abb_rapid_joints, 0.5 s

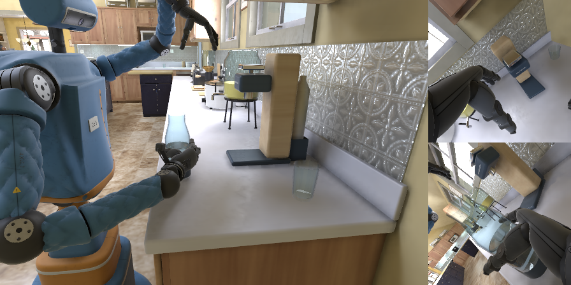R joints 16 46 -32 112 130 -38 6, 400 -91 1010, -37 93 1, 93 37 0, 96, tips 17 -11 123, 29 106 123, 6 105 125, -18 104 121. L joints 115 21 -58 92 73 -115 63, 493 94 1330, 0 0 -100, -100 0 0, 96, tips 17 13 122, 29 -106 123, 6 -107 125, -18 -107 121. Torso joints 375. Camera 416 -889 1309, 13 93 -34, 99 -14 1
T_ROB_R: MoveAbsJ [16.2,46.4,-31.6,112.0,130.5,-37.7,6.4], vmax, fine, tool0;
T_ROB_R: g_MoveTo 96.0;
T_ROB_R: Set_thumb [17.0,-10.9,122.5];
T_ROB_R: Set_index [29.1,106.4,123.3];
T_ROB_R: Set_middle [5.6,104.6,124.6];
T_ROB_R: Set_ring [-17.7,104.0,121.2];
T_ROB_L: MoveAbsJ [114.7,20.7,-58.1,91.7,73.3,-115.3,62.8], vmax, fine, tool0;
T_ROB_L: g_MoveTo 96.0;
T_ROB_L: Set_thumb [16.9,12.7,122.0];
T_ROB_L: Set_index [29.1,-106.0,123.5];
T_ROB_L: Set_middle [5.6,-106.9,124.6];
T_ROB_L: Set_ring [-18.0,-107.0,121.0];
Set_torso [375.3];

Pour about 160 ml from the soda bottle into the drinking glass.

T_ROB_R: MoveAbsJ [16.2,46.4,-31.6,112.0,130.5,-37.6,6.4], vmax, fine, tool0;
T_ROB_R: g_MoveTo 86.4;
T_ROB_R: Set_thumb [17.0,-2.3,123.9];
T_ROB_R: Set_index [29.1,105.9,123.5];
T_ROB_R: Set_middle [5.6,95.0,124.5];
T_ROB_R: Set_ring [-17.3,94.6,121.1];
